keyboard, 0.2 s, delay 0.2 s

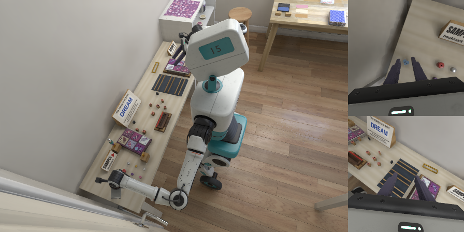R -116 972 1057, -64 77 -8, -12 0 99, 59. L -468 1135 226, -34 94 -4, -11 0 99, 36. Base. Camera 1181, -11 85 52, 99 12 0

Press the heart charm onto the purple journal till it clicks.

L> d1 f11
